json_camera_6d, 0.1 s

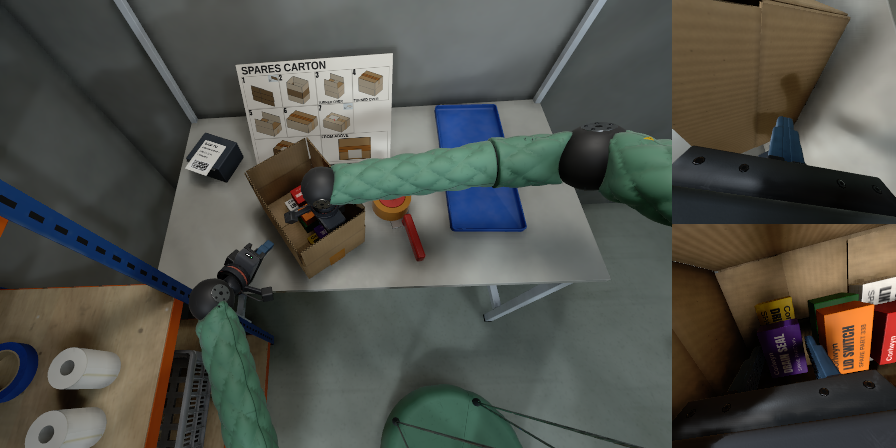R -18 14 877, 6 44 90, -56 -73 39, 57. L -174 57 830, 38 -48 79, -43 67 61, 0. Base. Camera 845, -6 -44 -90
{"right": {"position": [-0.018, 0.014, 0.877], "rotation": [-0.826, 0.527, -0.201, -0.561, -0.730, 0.391], "gripper": 0.057}, "left": {"position": [-0.174, 0.057, 0.830], "rotation": [0.818, 0.574, -0.046, -0.434, 0.667, 0.606], "gripper": 0.000}, "base": [0.000, 0.000, 0.000]}

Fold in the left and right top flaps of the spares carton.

{"right": {"position": [-0.019, 0.003, 0.855], "rotation": [-0.826, 0.526, -0.202, -0.561, -0.730, 0.390], "gripper": 0.057}, "left": {"position": [-0.177, 0.047, 0.815], "rotation": [0.807, 0.590, -0.031, -0.484, 0.690, 0.539], "gripper": 0.000}, "base": [0.000, 0.000, 0.000]}
